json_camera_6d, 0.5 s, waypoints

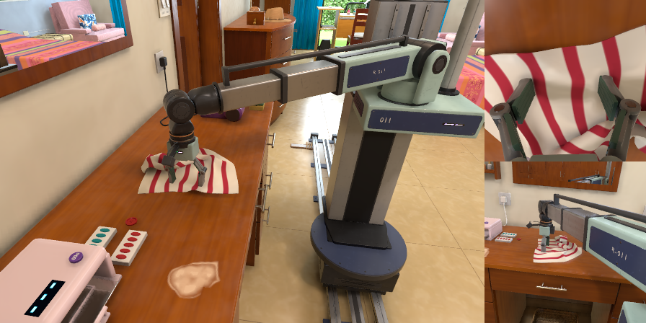R -160 56 864, 0 86 52, -98 -10 16, 77. Base. Camera 505, 1 -86 -52
{"arm": {"position": [-0.160, 0.056, 0.864], "rotation": [-0.184, 0.508, -0.841, -0.983, -0.097, 0.157], "gripper": 0.077}, "base": [0.000, 0.000, 0.000]}

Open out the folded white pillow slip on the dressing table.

{"arm": {"position": [-0.200, 0.045, 0.892], "rotation": [-0.595, 0.414, -0.689, -0.804, -0.316, 0.504], "gripper": 0.077}, "base": [0.000, 0.000, 0.000]}
